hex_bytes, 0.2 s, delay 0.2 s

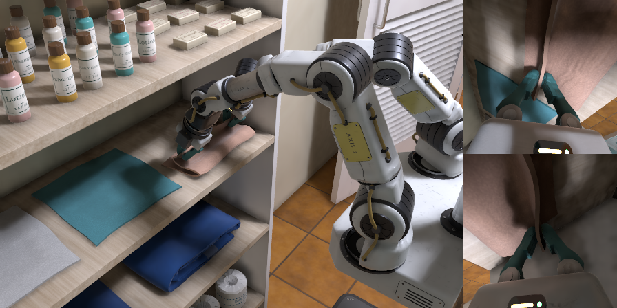R -6 651 1071, -22 88 42, -72 -44 53, 2. L -115 652 922, -35 90 25, 73 43 -53, 2. Camera 1566, 0 58 81, 100 0 0

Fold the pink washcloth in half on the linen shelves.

80D8047F0800800800C5B8007FD7FB800800800C5E
